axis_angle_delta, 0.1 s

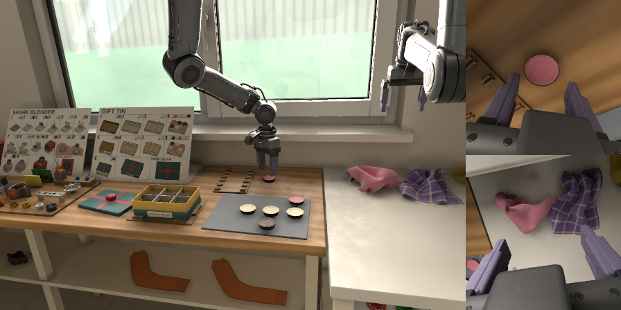R 361 -262 274, 17 0 -98, 0 -100 0, 94. L 372 155 49, 0 0 -100, -71 -71 0, 60. Base. Camera -700 4 488, 91 24 -33, 23 -97 -6

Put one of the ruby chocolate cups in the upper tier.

right position: 0.0 0.0 0.0
left position: 0.1 0.3 -1.4
base: 0.0 0.0 0.0
